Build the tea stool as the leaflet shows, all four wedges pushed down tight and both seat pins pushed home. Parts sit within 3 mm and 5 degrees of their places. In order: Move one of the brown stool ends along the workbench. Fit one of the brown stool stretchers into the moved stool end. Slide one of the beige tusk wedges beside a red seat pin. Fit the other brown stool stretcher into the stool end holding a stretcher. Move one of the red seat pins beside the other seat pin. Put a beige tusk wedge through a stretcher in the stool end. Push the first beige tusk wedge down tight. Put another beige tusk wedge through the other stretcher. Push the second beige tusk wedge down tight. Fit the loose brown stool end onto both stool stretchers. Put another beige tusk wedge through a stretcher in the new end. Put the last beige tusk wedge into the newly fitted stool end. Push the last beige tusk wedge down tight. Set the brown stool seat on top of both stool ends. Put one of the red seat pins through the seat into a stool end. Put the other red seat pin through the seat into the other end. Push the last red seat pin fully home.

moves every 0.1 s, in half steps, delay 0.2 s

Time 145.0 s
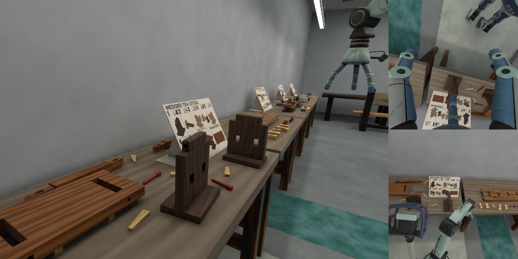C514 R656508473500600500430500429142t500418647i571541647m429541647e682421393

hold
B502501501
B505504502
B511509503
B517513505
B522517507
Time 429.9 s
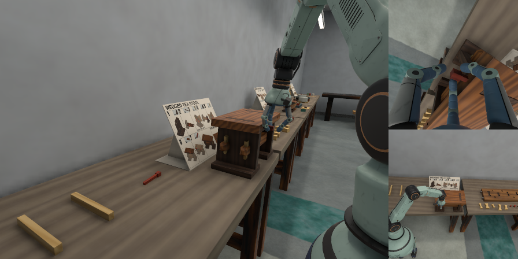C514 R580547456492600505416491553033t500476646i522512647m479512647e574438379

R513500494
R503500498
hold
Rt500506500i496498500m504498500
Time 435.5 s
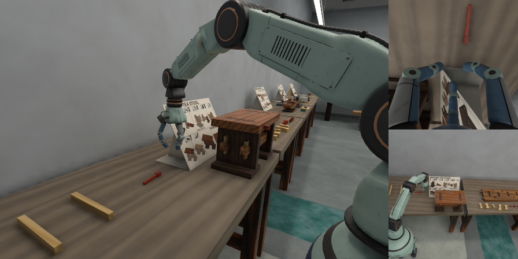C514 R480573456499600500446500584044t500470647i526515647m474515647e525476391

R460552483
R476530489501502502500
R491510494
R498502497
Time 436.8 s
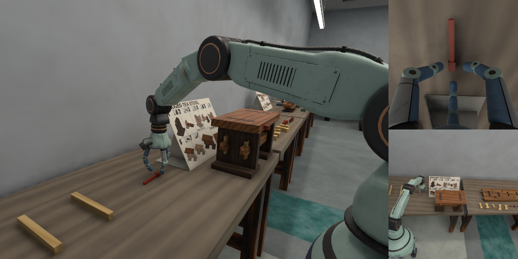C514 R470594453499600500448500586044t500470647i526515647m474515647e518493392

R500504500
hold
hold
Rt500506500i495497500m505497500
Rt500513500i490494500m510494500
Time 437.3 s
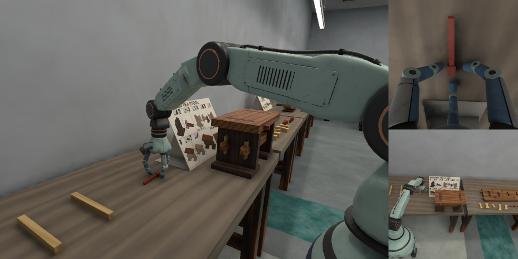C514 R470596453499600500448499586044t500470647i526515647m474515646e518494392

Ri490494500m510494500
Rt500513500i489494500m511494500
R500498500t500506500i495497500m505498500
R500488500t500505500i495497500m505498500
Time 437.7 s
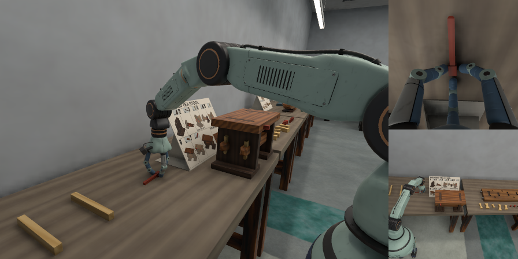C514 R470596453499600500448500586020t500483647i516509647m484509647e518494392

R500476500t500503498i496497497m502499498
R501458497t500506496i492494495m506496496
R501450497t500509495i489491493m509495495
R500454500m508495496
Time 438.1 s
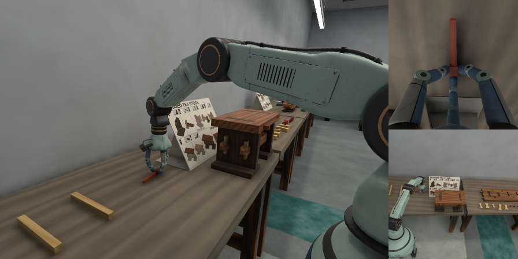C514 R470591452499600500448499586013t500485647i514510647m489507645e519490391

R503470501m505497497
R503486501t500507497i493492496m503498499
Rt500506497i494492496m501500499
Ri495492496
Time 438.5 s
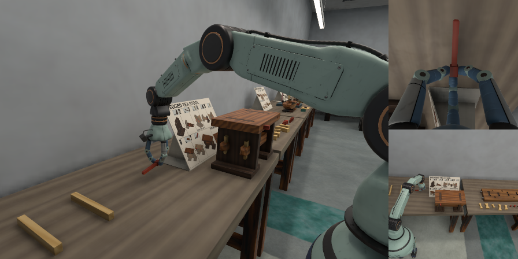C514 R470584452499600500448499586011t500486646i513510646m492505644e519486390

hold
R503496501m502499499
R519478511500512500500
R539460523500524500500
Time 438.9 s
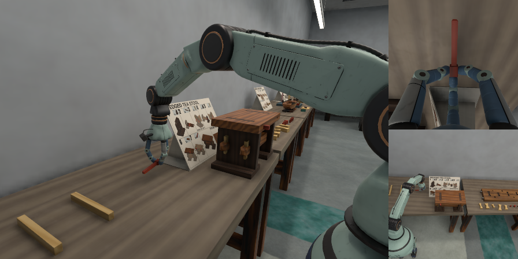C514 R470583452499600500448499586011t500485646i513509646m491506644e520485390

R553448530501532502500
R560442530501534502500
R565442527499536503500
R566444521499538503500i495491496
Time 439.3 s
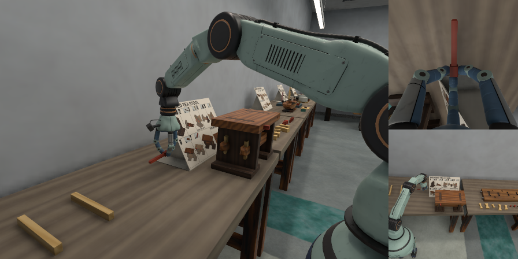C514 R481573458498600501468498595011t500485646i514509646m491505644e526476391

R565442520500538500500
R565442515500536500500
R568442513499536503500
R569442510499538503500
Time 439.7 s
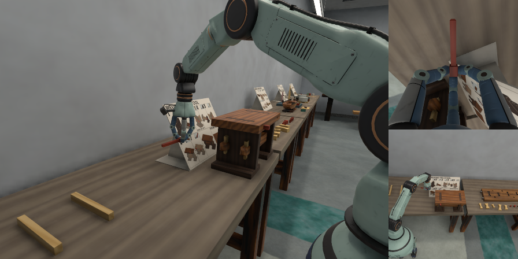C514 R496560462497600502497498600011t500485646i514509646m491505644e535465390

R567444504498536501500
R567444500500536500500
R565448498501536502500t500508497i493491496
R564452496499538503500
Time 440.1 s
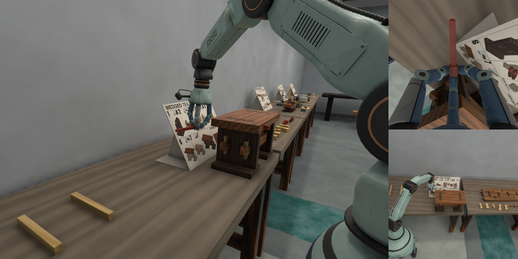C514 R511547463496600503525498597011t500485646i514508646m491505644e544454387

R563456497499538503500i493490495m502499499
R562458500499536503500
R558462505498536501500t500508496i492490495
R554468510498536501500
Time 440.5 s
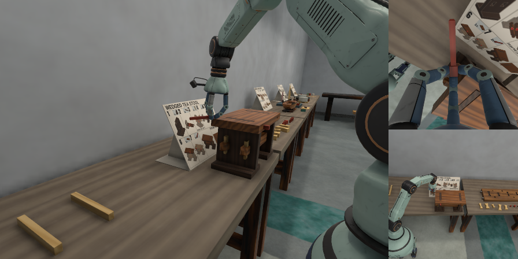C514 R525537463494600505552499586011t500485647i514508647m492505644e552445382

R550476522499536503500m502498499
R548484531499536503500i492490494
R548492541499538503500i491489494m503498499
R543496548502536503500t500509496
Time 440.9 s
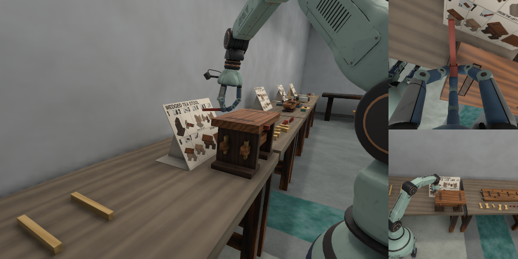C514 R537531467493600506573501568011t500485647i514508647m492505644e557444382

R534498542501528502500t500508496
R526498529501520502500i492490494
R514500515501510502500
hold
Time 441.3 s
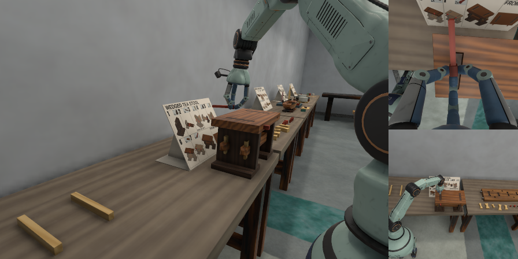C514 R545531475493599508587503550011t500485647i514508646m492505644e561448388

hold
hold
hold
hold
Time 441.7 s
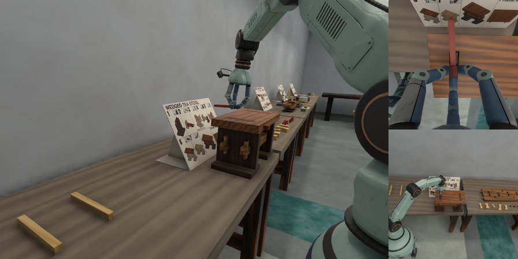C514 R545531476492599508587503549011t500485647i514508646m492505644e561448388

B498498500
B494493500
Rm501499499 B489488500
B484484500
B481480500
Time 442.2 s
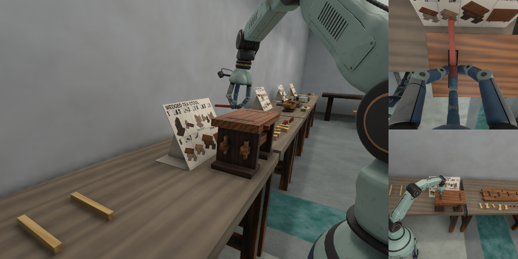C514 R548531477493599508587502549011t500485647i514508646m492505644e564448389

B477476500
B474473500
B471469499
B469467499
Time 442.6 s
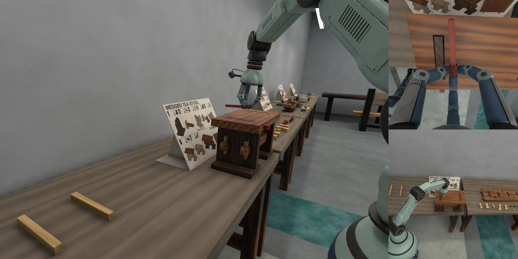C514 R562531480493599508587502549011t500485647i514508646m492505644e578448392

B467466500
B465464500
B465464500
B466464500
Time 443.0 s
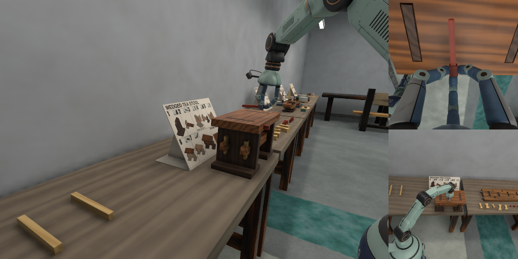C514 R583531486493599508587503549011t500485647i514508646m492505644e599448397

B467464500
B467465499
B468466499
B470469500
